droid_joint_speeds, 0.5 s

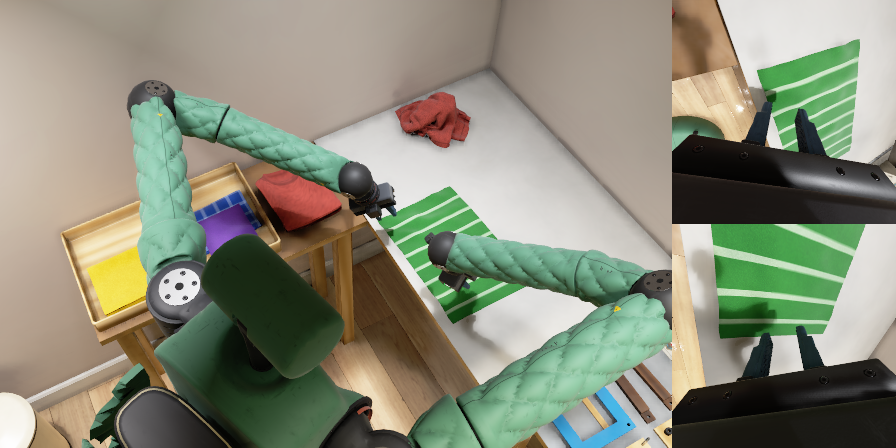R joints 104 24 -125 121 62 -70 11, 667 -31 98, 40 -13 -91, 92 10 39, 33. L joints 93 61 -113 124 -122 54 -60, 686 252 92, 39 -17 -91, 63 -67 40, 32. Torso joints 701. Base. Camera -187 -426 1620, 41 40 -82, 67 -75 -4

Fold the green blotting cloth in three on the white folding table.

[0.01, -0.05, 0.04, -0.34, 0.45, 0.21, -0.97, 0.67, 0.10, -0.15, -0.06, -0.06, 0.31, 0.16, -0.60, 0.68, 0.008, 0.000, 0.000, 0.000]
